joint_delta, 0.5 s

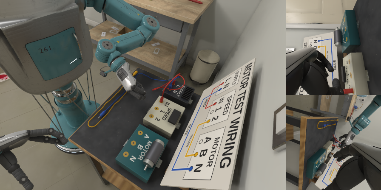R joints 133 74 -141 111 -11 27 21, 521 -256 146, 81 30 -50, -35 94 0, 96, tips 15 -12 123, 21 106 124, 4 106 125. L joints 72 32 -84 125 -2 -95 35, 529 121 100, 58 49 -66, -77 59 -24, 10, tips 18 -29 107, 18 -66 107, 7 -43 74. Torso joints 270. Base. Camera 764 -210 579, -38 51 -77, 75 66 7

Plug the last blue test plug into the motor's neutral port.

R498500501499501500498500t500500500i500500500m500500500 L431416674525626418687501t500501500i500500500m500500499 B500500500
